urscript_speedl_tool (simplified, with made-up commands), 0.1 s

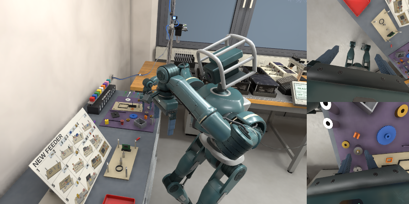R -9 759 1266, 0 100 0, -100 0 -5, 40. L 61 443 633, 0 100 0, -41 0 91, 110. Base. Camera 824, 3 48 88, 100 -5 0

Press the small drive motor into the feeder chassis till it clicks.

right: speedl(in_tool([0.011, 0.001, 0.045, 0.00, 0.00, 0.00]), a=5)
right: rq_move(162)
left: speedl(in_tool([0.000, 0.000, 0.000, 0.00, 0.00, 0.00]), a=5)
left: rq_move(0)
set_base([0.000, 0.000, 0.00])
